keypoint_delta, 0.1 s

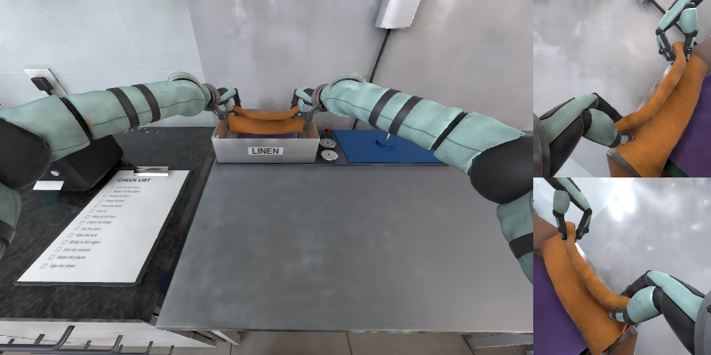R 88 243 563, -22 86 46, -37 -51 78, 5, tips 12 27 106, 16 44 106, 4 45 106. L -95 242 569, 23 86 46, -38 51 -77, 4, tips 12 -28 105, 14 -45 106, 3 -44 106. Base. Head 1 27. Camera 351, 0 69 72, 100 1 0

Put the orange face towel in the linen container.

R498506494503502495507509489t503523491i500485494m500491496 L502506494496503494493509488t503479492i503515494m501508496 B500500500 E501500
